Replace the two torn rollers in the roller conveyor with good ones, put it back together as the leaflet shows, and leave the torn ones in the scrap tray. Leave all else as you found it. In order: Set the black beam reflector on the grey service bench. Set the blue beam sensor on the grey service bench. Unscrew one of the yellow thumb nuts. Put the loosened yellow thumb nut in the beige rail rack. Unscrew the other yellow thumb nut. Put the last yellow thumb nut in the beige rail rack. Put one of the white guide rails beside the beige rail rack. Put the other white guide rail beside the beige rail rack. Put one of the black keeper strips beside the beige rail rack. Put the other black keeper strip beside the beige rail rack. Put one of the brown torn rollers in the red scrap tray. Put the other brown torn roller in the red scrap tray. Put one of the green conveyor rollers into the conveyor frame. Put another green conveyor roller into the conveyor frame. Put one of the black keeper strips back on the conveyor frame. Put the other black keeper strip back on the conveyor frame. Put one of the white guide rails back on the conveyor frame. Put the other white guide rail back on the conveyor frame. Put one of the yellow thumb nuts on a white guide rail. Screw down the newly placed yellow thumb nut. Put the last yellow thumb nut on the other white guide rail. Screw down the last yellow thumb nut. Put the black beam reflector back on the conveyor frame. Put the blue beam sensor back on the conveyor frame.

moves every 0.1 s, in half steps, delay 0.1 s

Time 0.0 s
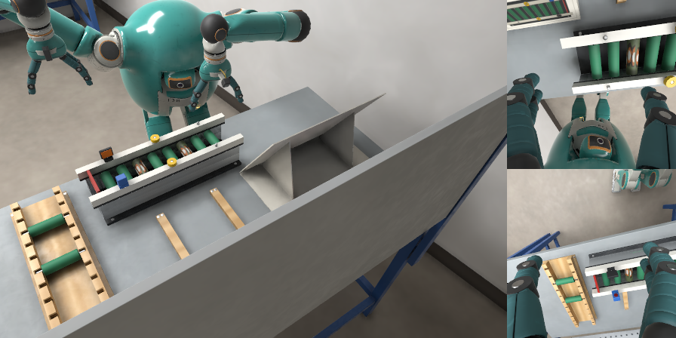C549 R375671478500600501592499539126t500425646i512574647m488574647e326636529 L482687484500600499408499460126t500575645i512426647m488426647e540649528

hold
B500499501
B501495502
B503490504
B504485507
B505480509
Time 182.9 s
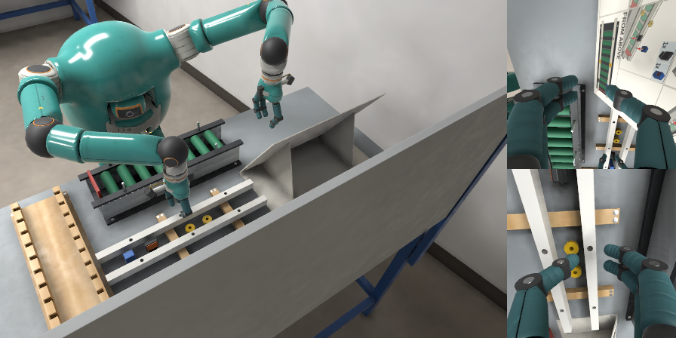C549 R460723414497600506445494583031t500475646i512524647m488523646e387666419 L521698479500600500554500416036t500527645i512475647m488474647e525649553

R500504500
R500520500
R500538500
R499546498
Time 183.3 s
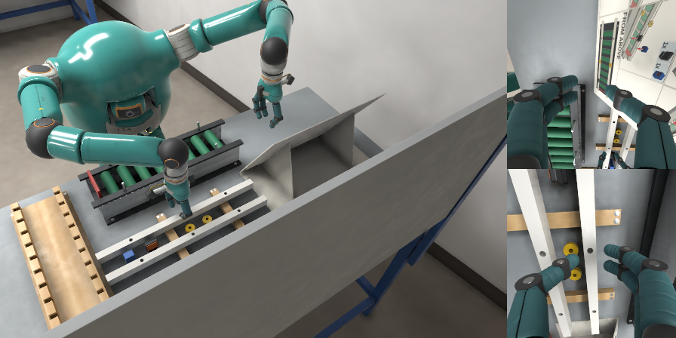C549 R460726414496600505445494583031t500475646i512524647m488523646e387667419 L521698479500600500554500416036t500527645i512474647m488474647e525649553

R500542500t500505500i500495500m500497501
R500530500m500491501
R500516500t500505500i500494500m500496500
R500506500t500505500i500494500m500494500
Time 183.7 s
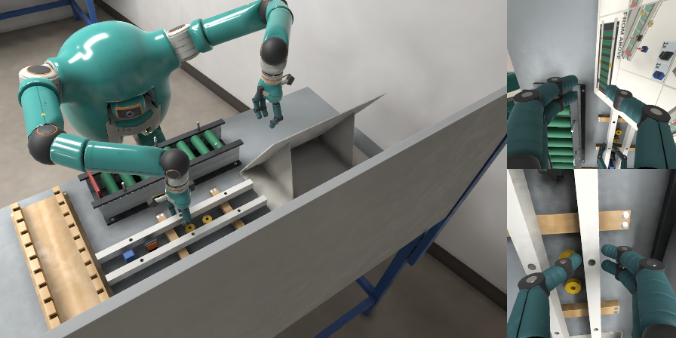C549 R459734414496600505445494583023t500479646i512520647m488519647e387671418 L521698479500600500554500416036t500527645i512474647m488474647e525649553

Rt500503500i500498500m500499500
Rt500508497i500494498m500492498
Rt500520491i500485494m500483494
Rt500529484i500477489m500476489
Rt500527486i500479491
R500496500t500525487i500480491m500478490
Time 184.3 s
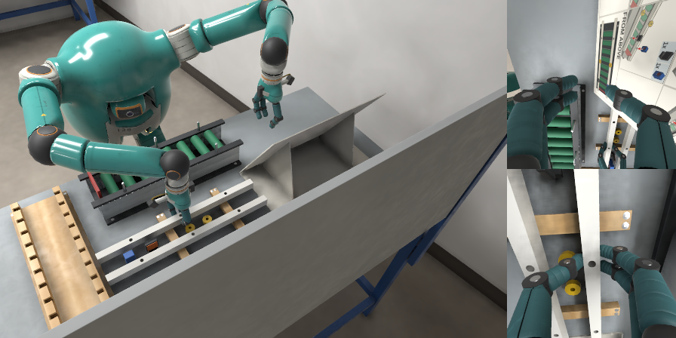C549 R460735414496600505445494583014t500484645i512515646m488515646e387672418 L521698479500600500554500416036t500527645i512475647m488474647e525649553

R501478502i500481492
R500456500t500524488m500479491
R492450495
R481452488
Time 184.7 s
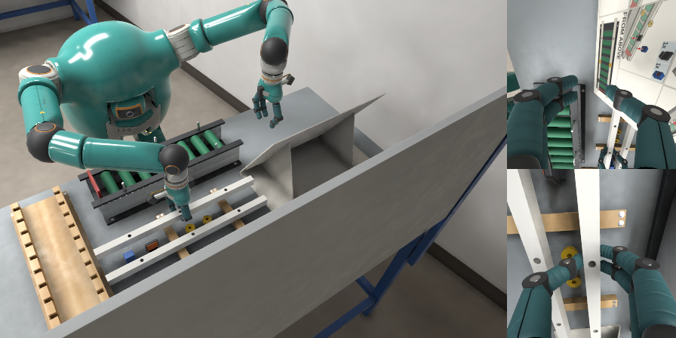C549 R459729414497600505445494583014t500484645i512515646m488515646e387670418 L521698479500600500554500416036t500527645i512475647m488474647e525649553

R477454485
R476452487
R477440508
R480428533e479454506
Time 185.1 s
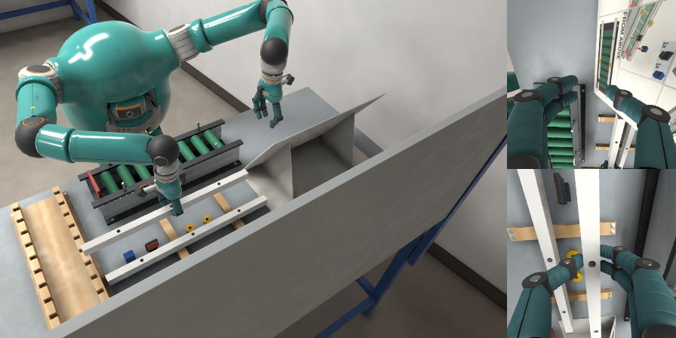C549 R454717412497600505444494583014t500484645i512515646m488515646e381663418 L521698479500600500554500416036t500527645i512475647m488474647e525649553

R479436565
R476454590
R474468601
R471476605502500499500
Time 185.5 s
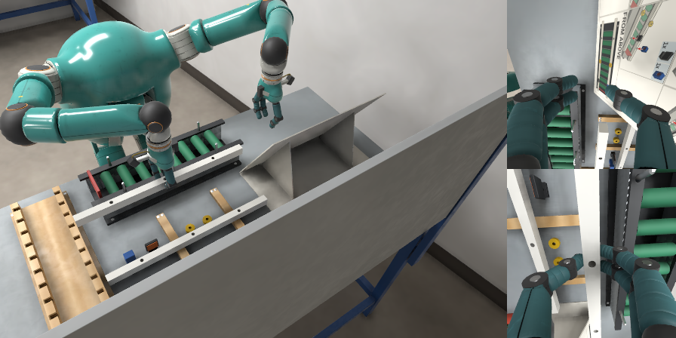C549 R449706427497600504444495583014t500484645i512515646m488515646e377656419 L521698479500600500554500416036t500527645i512475647m488474647e525650553

R471482607
R472484609
R471488607e504468516
R472492602e506468517
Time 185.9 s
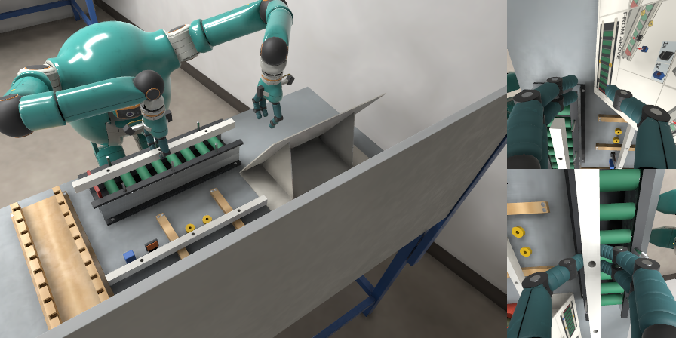C549 R443703450497600504444495583014t500484645i512515646m488515646e375651420 L521698479500600500554500416036t500527645i512475647m488474647e525650553

R477502581e510484511
R484512555
R493510526
Rt500523489i500482493
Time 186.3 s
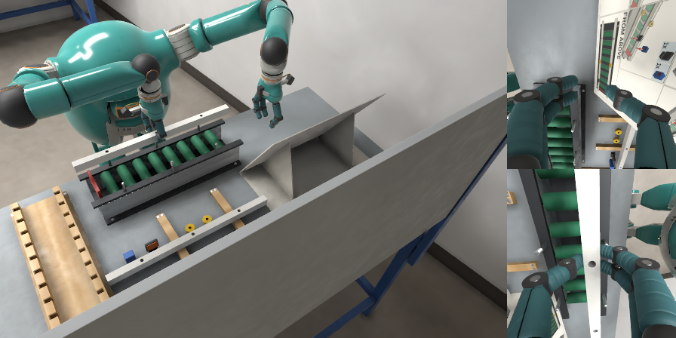C549 R438704466497600504444495583014t500484645i512515646m488515646e377646423 L521698479500600500554500416036t500527645i512475647m488474647e525649553

hold
hold
R489504517
R480508533
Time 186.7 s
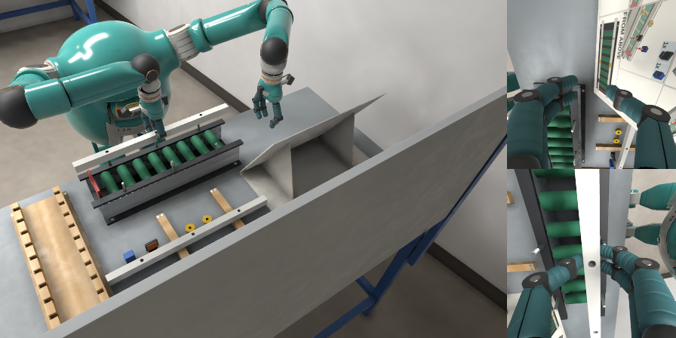C549 R438704466497600505445494583014t500484645i512515646m488515646e377646423 L521698479500600500554500416036t500527645i512475647m488474647e525649553

R484512527t500522489m500480491
R492514514
R497516503i500483493
R498516501
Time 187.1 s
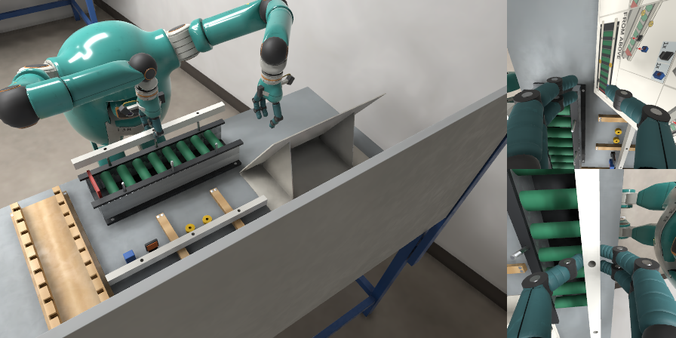C549 R435707471497600505444494583014t500484645i512515646m488515646e377646423 L521698479500600500554500416036t500527645i512475647m488474647e525649553

R500514500
R500512500
hold
hold
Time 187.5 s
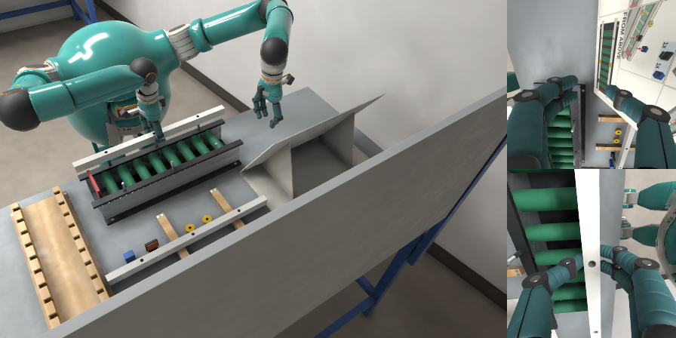C549 R435711471497600505445494583014t500484645i512515646m488515646e378648422 L521698479500600500554500416036t500527645i512475647m488474647e525649553

hold
R500518500
R500536500
R500536500
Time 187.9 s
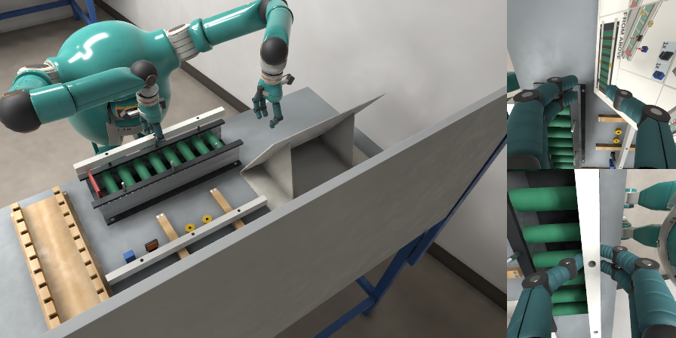C549 R435713471497600505445494583014t500484645i512515646m488515646e378649422 L521698479500600500554500416036t500527645i512475647m488474647e525649553

R500528500t500517493i500487495m500484494
R501516502t500506498i500495498m500494498
Rt500499500i500501500m500501500
Rt500498500i500502500m500502500
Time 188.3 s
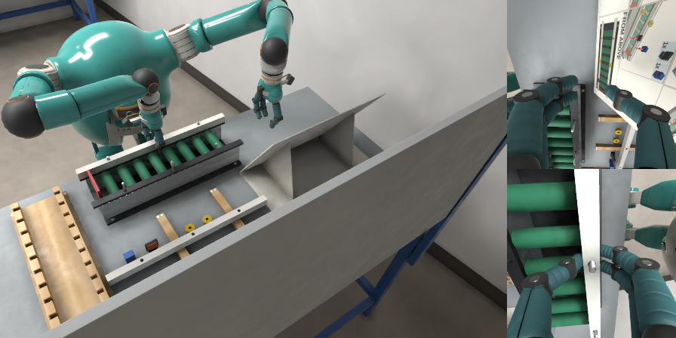C549 R435718471497600505445494583015t500483645i512516646m488515647e379652421 L521698479500600500554500416036t500527645i512475647m488474647e525649553

Rt500497500i500503500m500503500
Rt500497500i500504500m500504500
Rt500494500i500506500m500507500
hold
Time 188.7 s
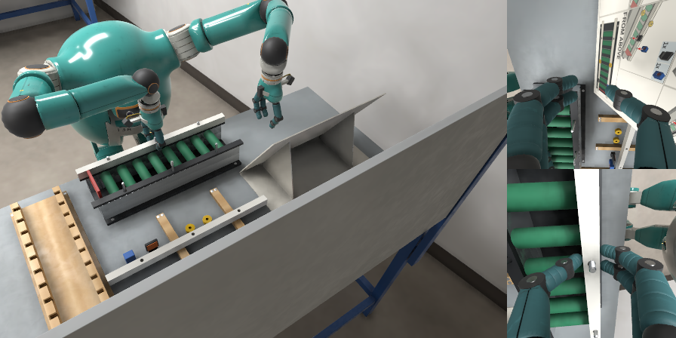C549 R435718471497600505445494583023t500479645i512519646m488519647e379652421 L521698479500600500554500416036t500527645i512474647m488474647e525649553

Rt500497500
Ri500502500
hold
hold
R500478500
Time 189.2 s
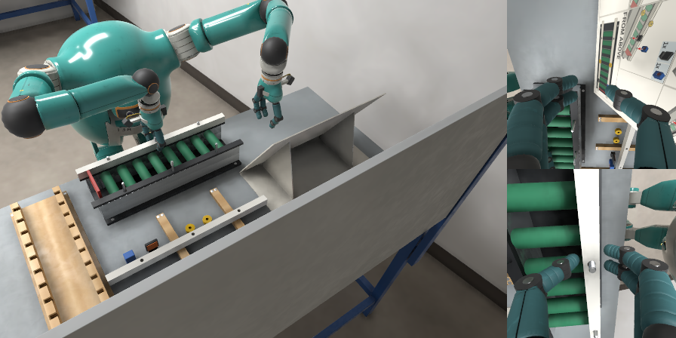C549 R435718471497600505445494583031t500475645i512524646m488524647e379652421 L521698479500600500554500416036t500527645i512475647m488474647e525649553

R501454497
R506434487
R514430469e485470510
R528444443
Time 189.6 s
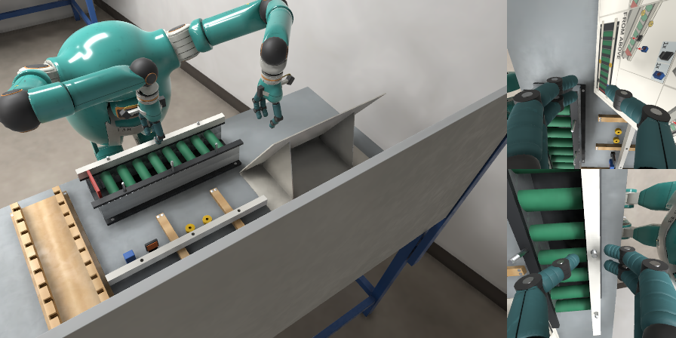C549 R436708469497600505444494583031t500475645i512524646m488524647e377648422 L521698479500600500554500416036t500527645i512475647m488474647e525649553

R540470417
R547494404
R549510401
R547522402
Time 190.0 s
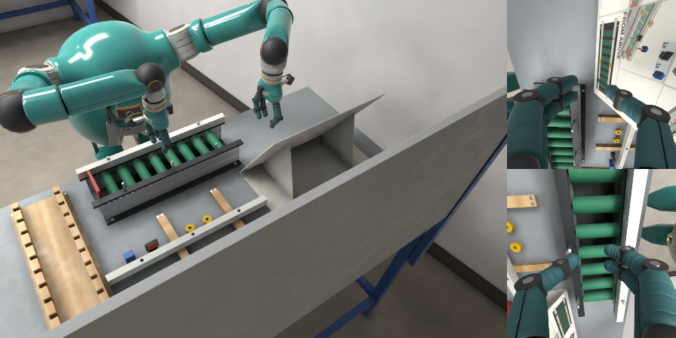C549 R445702451497600506444493583031t500475645i512524646m488524647e376649421 L521698479500600500554500416036t500527645i512475647m488474647e525649553

R547530402
R547536404
R548540405
R548542405
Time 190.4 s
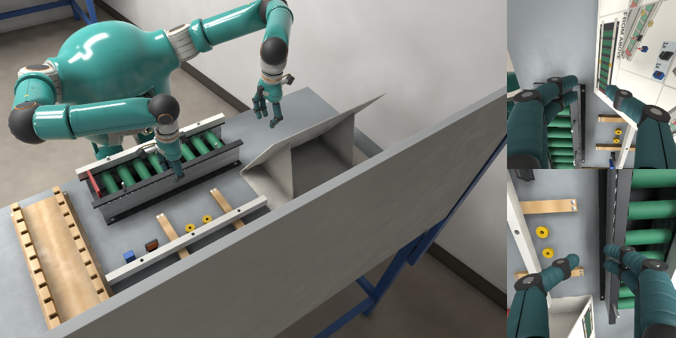C549 R455709430496600506444493583031t500475645i512524646m488524647e382656420 L521698479500600500554500416036t500527645i512475647m488474647e525649553

R546542406
R545544409
R545544413
R537540427496500500500
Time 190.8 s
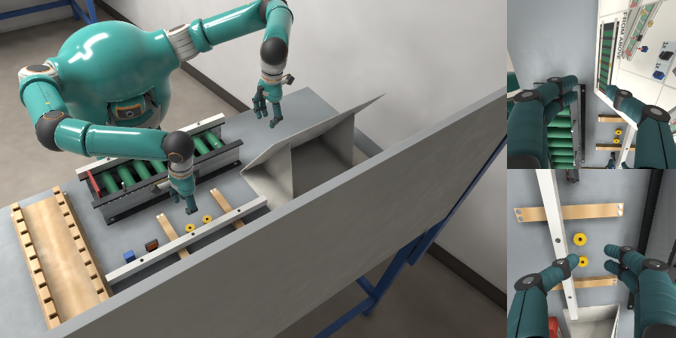C549 R466719407497600507444493583031t500475645i512524646m488524647e397667425 L521698479500600500554500416036t500527645i512475647m488474647e525649553

R530532442
R519520465
hold
hold
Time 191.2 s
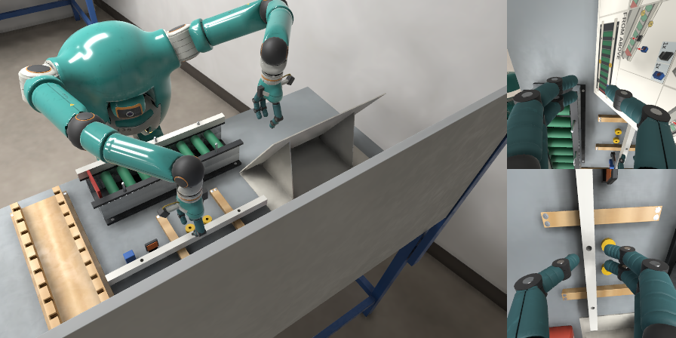C549 R470724399497600505444494583031t500475645i512524646m488524647e406671431 L521698479500600500554500416036t500527645i512475647m488474647e525649553

hold
hold
hold
R502500499
hold
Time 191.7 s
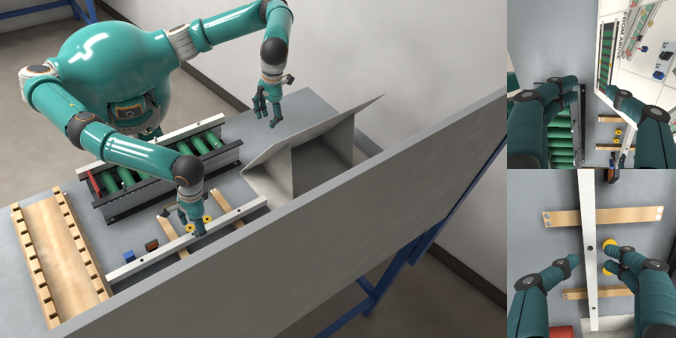C549 R470724399497600505444494583031t500475645i512524646m488524647e406671431 L521698479500600500554500416036t500527645i512475647m488474647e525649553

hold
R501520502
R499540503
R497548499
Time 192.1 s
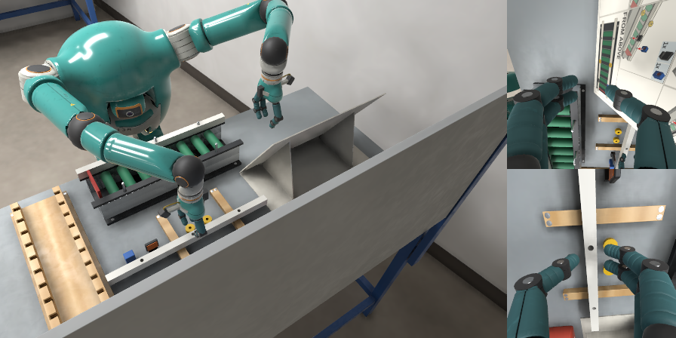C549 R471725399497600505444495583031t500475645i512524646m488524647e406672430 L521698479500600500554500416036t500527645i512475647m488474647e525649553

R499542498t500504500i500496500m500495500
R500530500t500510500i500490500
R500518500t500504500i500495500m500495500
Rt500505500i500495500m500494500
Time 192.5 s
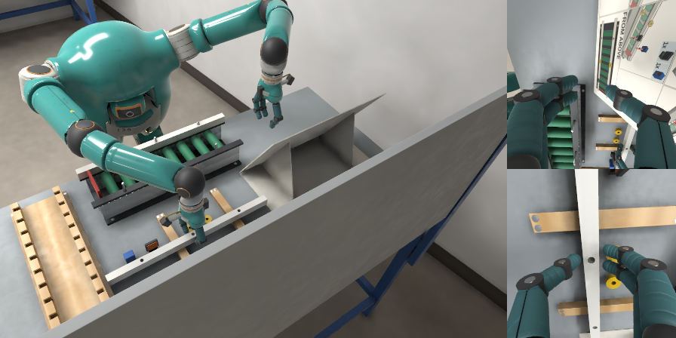C549 R470734399497600505444494583024t500479645i512520647m488521647e405676429 L521698479500600500554500416036t500527645i512475647m488474647e525649553

Rt500499500i500496500m500495500
Rt500506498i500495498m500496498
Rt500518492i500487495m500488495
R500500500t500529484i500479490m500480490
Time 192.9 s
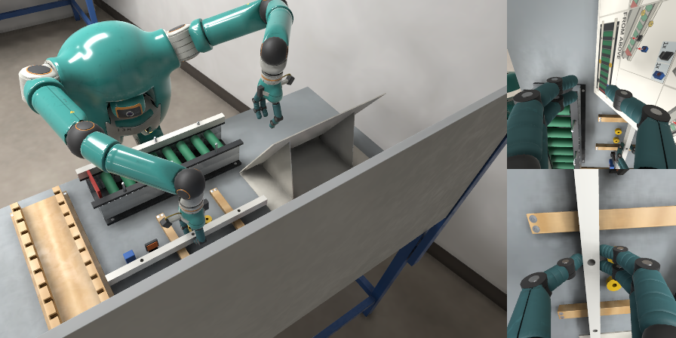C549 R470735399497600505445494583015t500483645i512516646m488516646e405677429 L521698479500600500554500416036t500527645i512475647m488474647e525649553

Rt500530483i500477489m500478490
R500496500t500530483i500475488m500477489
R500476500t500529484
R498456501
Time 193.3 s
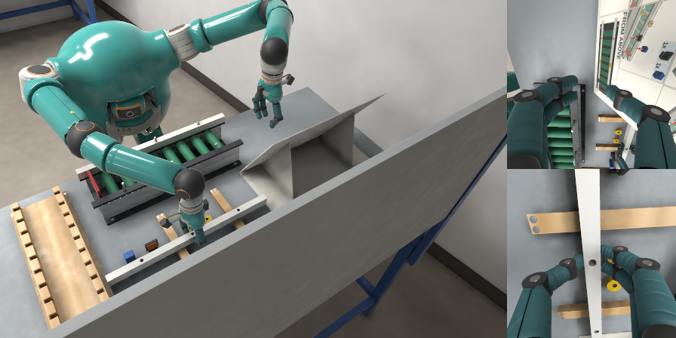C549 R470734399497600505445494583013t500485644i512515646m488516646e405677429 L521698479500600500554500416036t500527645i512474647m488474647e525649553

R490450495
R481454488
R470460481
R462464484
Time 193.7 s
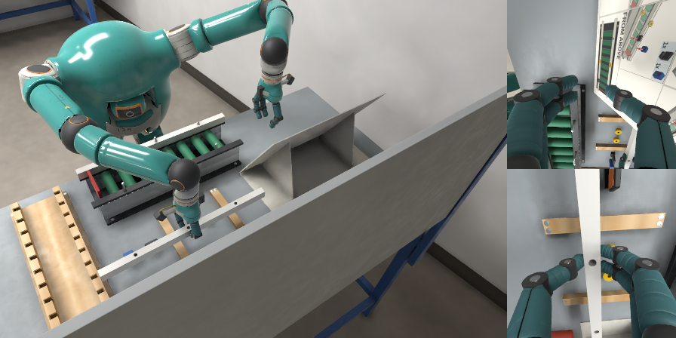C549 R467724397497600504444495583013t500485644i512515646m488516646e403672428 L521698479500600500554500416036t500527645i512474647m488474647e525649553

R457460512
R456454542
R457452569e430454473
R462454589503502501500e439454484 Le502506499
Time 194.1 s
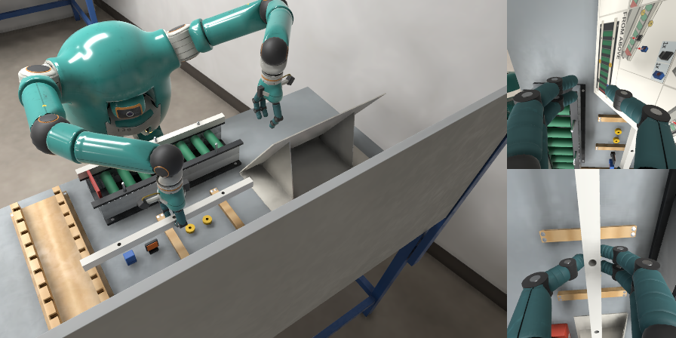C549 R458715402497600504444495583013t500485644i512515646m488516646e390665421 L521698479500600500554500416036t500527645i512475647m488474647e525649553

R471456600
R477462605
R489460609
R499468607
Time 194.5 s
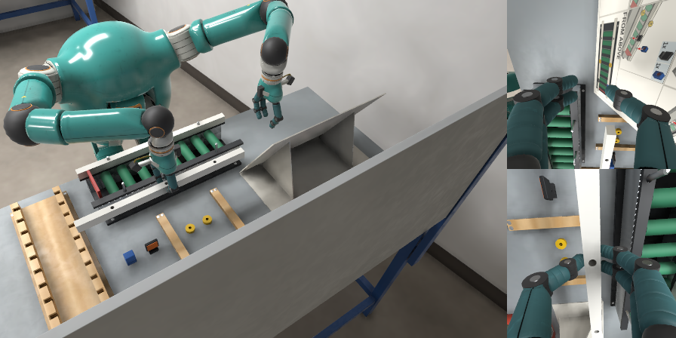C549 R452706423497600504445495583013t500485644i512515646m488516646e379656419 L521698479500600500554500416036t500527645i512475647m488474647e525650553

R513484591
R519500568502500499500
R516506537
hold
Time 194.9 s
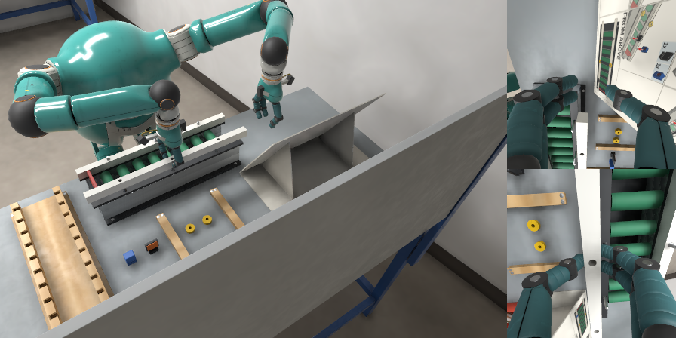C549 R454704441497600505445494583013t500485644i512516646m488516646e382652422 L521698479500600500554500416036t500527645i512475647m488474647e525650553

R501498502
hold
hold
hold
R490504519
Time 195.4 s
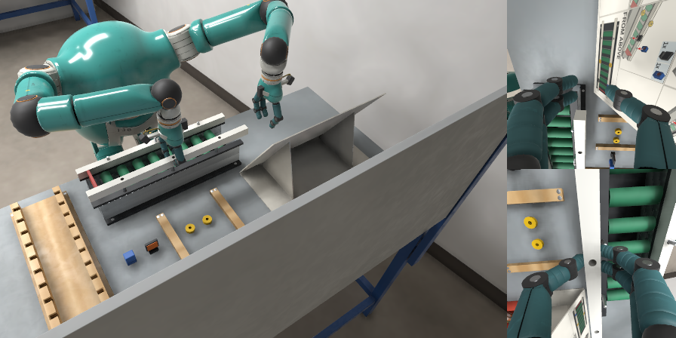C549 R454704442497600505445494583013t500485644i512515646m488516646e383653422 L521698479500600500554500416036t500527645i512475647m488474647e525650553

R481508535499498503500
R485512529
R493514515
R498516505
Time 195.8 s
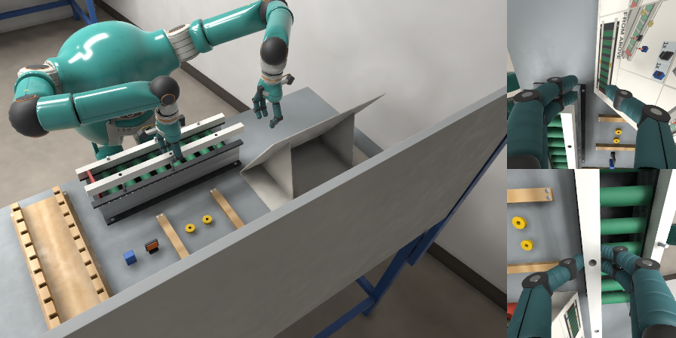C549 R451707447496600504444494583013t500485644i512515646m488516646e383652422 L521698479500600500554500416036t500527645i512475647m488474647e525650553

R500514500
R500514500
R500512500
R500508500
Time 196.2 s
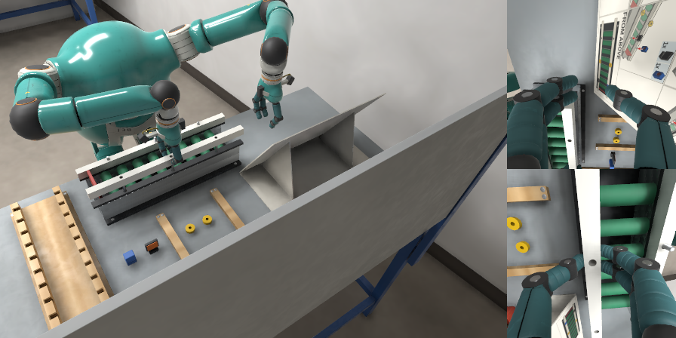C549 R451710447496600504445494583013t500485644i512516646m488516646e383654421 L521698479500600500554500416036t500527645i512475647m488474647e525650553

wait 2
Ri500474487
R500500500
R500516500
R500534500
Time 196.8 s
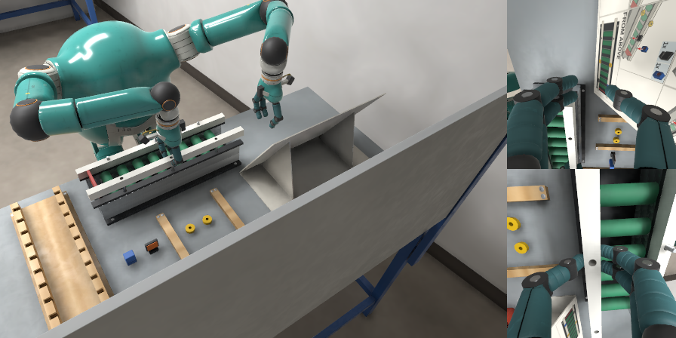C549 R451711447496600504445494583013t500485644i512515646m488516646e383655421 L521698479500600500554500416036t500527645i512475647m488474647e525650553

R500536500e500512496
R500528500t500522489i500480491m500482492e499504498
R500514500t500508497i500493498m500494498e499504498
Rt500499500i500501500m500501500
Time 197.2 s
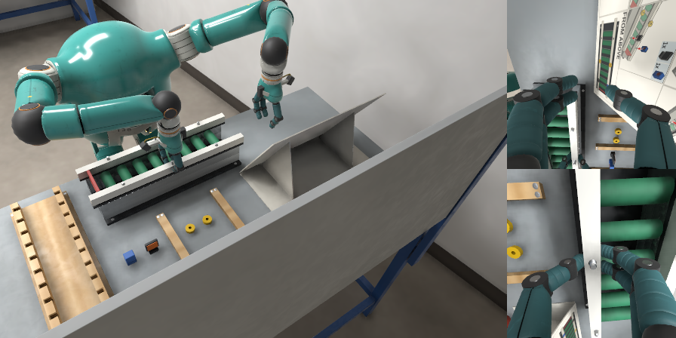C549 R451718447496600504445494583013t500485644i512516646m488516646e383657420 L521698479500600500554500416036t500527645i512475647m488474647e525650553

R500502500t500498500i500502500m500502500
Rt500497500i500503500m500503500
Rt500497500i500504500m500504500
Rt500494500i500506500m500505500
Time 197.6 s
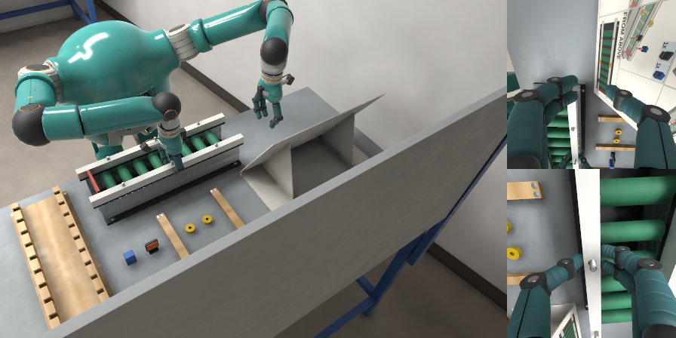C549 R451718447496600505445494583019t500482644i512518646m488518646e383657420 L521698479500600500554500416036t500527645i512475647m488474647e525650553

hold
Rt500496501m500503500
hold
hold
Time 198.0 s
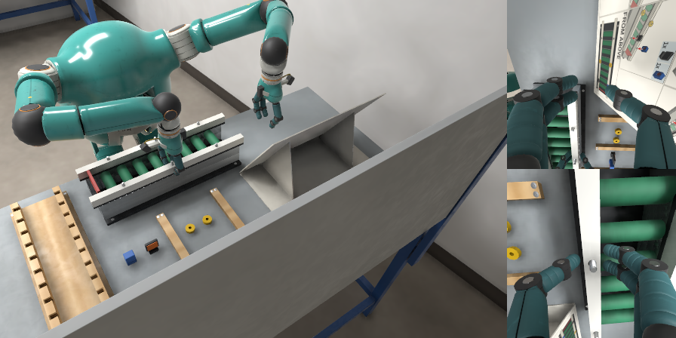C549 R451719447496600505445494583031t500475645i512524646m488523646e383657420 L521698479500600500554500416036t500527645i512474647m488474647e525650553

hold
R500474500 L491484488
R497448497 L481470471
R479432484 L465464445
R460426466499500498500 L451468424
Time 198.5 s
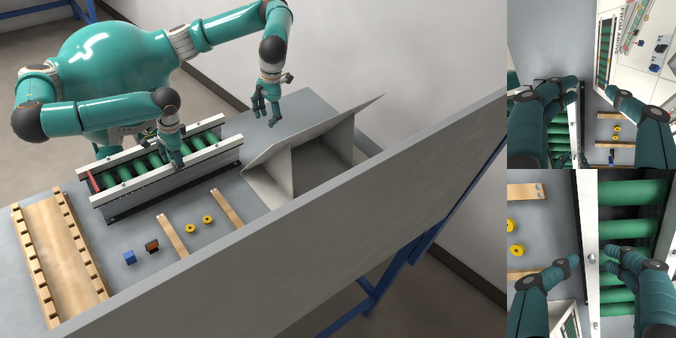C549 R451713447496600504445494583031t500475645i512524646m488524646e382655421 L519695477500600500554500416036t500527645i512474647m488474647e524648550

R436438447 L441476411500498500500
R417456432497500499500 L437486406
R409472427 L437496404e456484405
R406480426e396500490 L439504405
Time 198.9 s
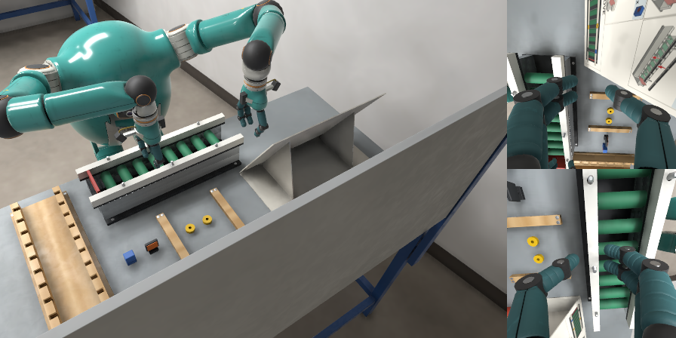C549 R435699434497600503444496583031t500475645i512524646m488524646e361651417 L505689455500600500555500416036t500527645i512475647m488474647e515643525

R406488424497500499500e398504495 L439512405
R406494424e402510500 L440522407
R406500424e408516504 L441536411500498500500
R406502424497500499500e411514512 L445548416
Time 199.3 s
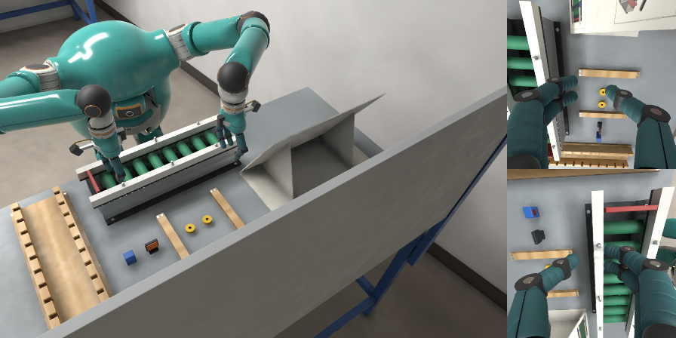C549 R417697420499600502444498583031t500475645i512524646m488524646e344652417 L494692437500600501555501416036t500527645i512475647m488474647e506644510

R406502424 L450562423
R409504427 L456576433497500499500
R423506437498500501500 L466590449
R440506452 L478598463
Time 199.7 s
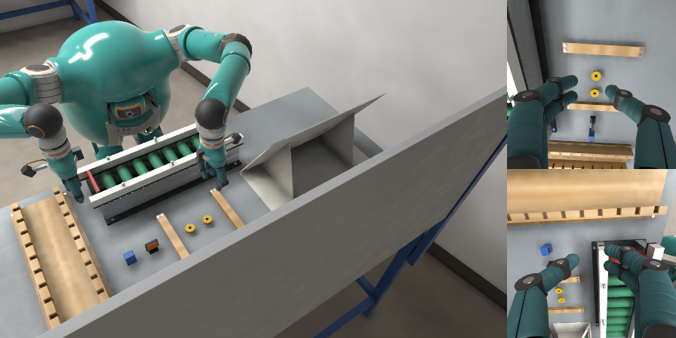C549 R397697403500600501444499583031t500475645i512524646m488524646e326655420 L482705420500600501555501417036t500527645i512475647m488474647e494652493

R467504474497500499500 L488588479
L495570491
R500498500 L497540499
hold
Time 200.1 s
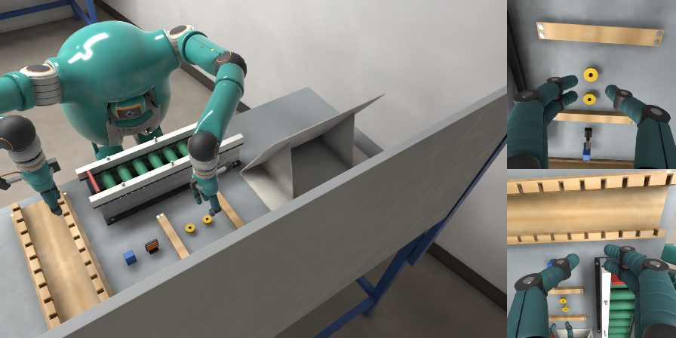C549 R388698396501600500444500583031t500475645i512524646m488524646e320657422 L479724415500600501556500417036t500527645i512475647m488474647e492662488

hold
hold
L497524499
L497548499
